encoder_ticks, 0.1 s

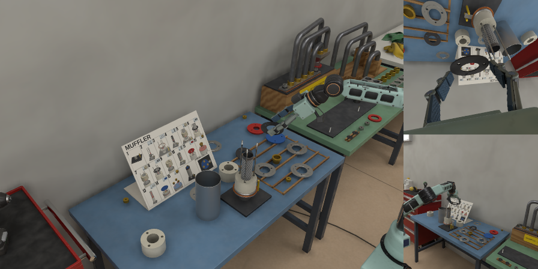R joints 76 55 100 99 -52 50 -3, 623 -46 348, 59 34 -73, -49 87 0, 92. Torso joints 279. Base. Camera -68 1009 1144, 60 -57 -57, -69 -73 0
2911,2673,3184,3172,1460,2616,2009,92,279,0,0,2048

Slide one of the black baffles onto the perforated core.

2855,2625,3178,3160,1465,2605,2067,87,279,0,0,2048
